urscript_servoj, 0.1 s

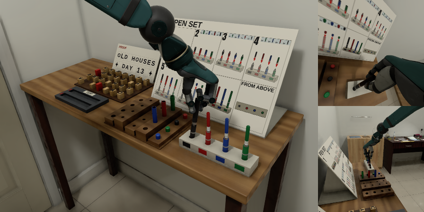R joints 20 41 87 21 0, 673 -205 917, -10 4 -99, 93 -34 -10, 2, tips 10 34 124, 20 56 125, 7 44 69. Torso joints 605. Camera 322 -692 1257, 39 78 -48, 88 -48 -7
servoj([0.3471, 0.7110, 1.5126, 0.3752, 0.0040])
rq_move(251)
set_thumb([0.010, 0.034, 0.124])
set_index([0.020, 0.056, 0.125])
set_middle([0.007, 0.044, 0.069])
set_torso([0.605])

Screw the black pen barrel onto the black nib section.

rq_move(238)
set_thumb([0.010, 0.032, 0.124])
set_index([0.021, 0.060, 0.125])
